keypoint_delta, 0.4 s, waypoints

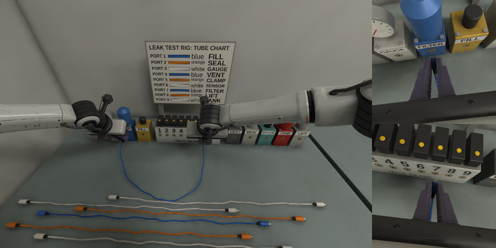R 71 457 475, 2 84 55, 100 0 -4, 11. L -266 460 493, 2 84 54, 100 0 -4, 11. Base. Head 0 38. Camera 519, 0 62 79, 100 0 0

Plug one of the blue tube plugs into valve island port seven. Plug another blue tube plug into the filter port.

R499503510511500499489500500 L499500506488500500510500499 B500500500 E501500
